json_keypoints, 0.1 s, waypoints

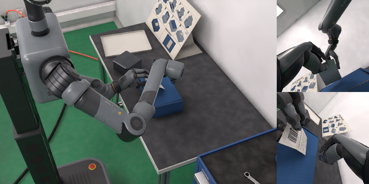R 600 -28 134, 20 8 -98, 29 95 14, 5, tips 17 36 123, 24 58 125, 6 57 125, -14 58 121. L 472 -17 166, 95 -4 -31, -31 1 -95, 15, tips 16 -31 123, 25 -63 125, 6 -63 125, -13 -41 67. Base. Camera 51 -1138 1271, 22 67 -70, 94 -33 -2
{"right": {"points": [576.0, -37.0, 251.4, 596.6, -39.3, 132.6, 603.9, -15.9, 135.9], "thumb": [17.1, 36.3, 123.4], "index": [24.5, 57.8, 124.6], "middle": [5.6, 57.1, 124.5], "ring": [-13.6, 58.2, 120.9]}, "left": {"points": [358.3, -12.3, 202.5, 467.0, -16.9, 149.0, 477.9, -17.3, 182.7], "thumb": [16.4, -31.1, 123.5], "index": [25.0, -63.0, 124.7], "middle": [5.6, -63.0, 125.0], "ring": [-13.1, -40.7, 67.1]}, "base": [0.0, 0.0, 0.000]}

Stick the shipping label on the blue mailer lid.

{"right": {"points": [575.6, -37.5, 252.4, 595.8, -39.8, 133.5, 602.8, -16.9, 136.7], "thumb": [17.3, 37.2, 123.0], "index": [24.4, 57.6, 124.6], "middle": [5.6, 56.4, 124.8], "ring": [-13.9, 58.1, 120.9]}, "left": {"points": [359.0, -11.9, 204.4, 466.8, -17.0, 148.9, 478.4, -17.5, 183.5], "thumb": [17.0, -30.3, 123.6], "index": [24.6, -62.7, 124.8], "middle": [5.6, -62.7, 125.1], "ring": [-13.3, -40.7, 67.2]}, "base": [0.0, 0.1, -0.001]}
